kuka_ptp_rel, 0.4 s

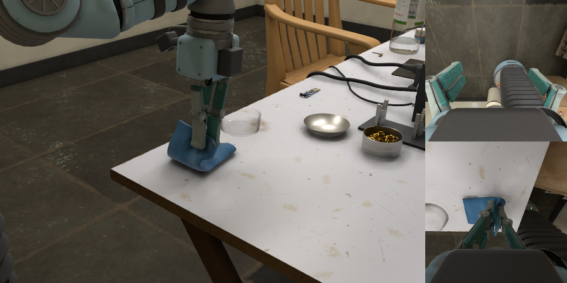R joints 27 26 70 22 -105 74, 393 -390 57, -11 -1 -99, -99 -13 11, 5. L joints 67 0 46 0 -113 0, 552 212 250, 0 0 -100, 0 -100 0, 120. Torso joints 332. Camera -106 -857 395, 66 59 -45, 67 -74 0

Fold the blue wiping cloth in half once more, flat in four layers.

R: PTP_REL {A1 2.07, A2 -1.04, A3 -3.00, A4 -2.03, A5 -0.39, A6 -0.89}
R: GRIP(0.0)
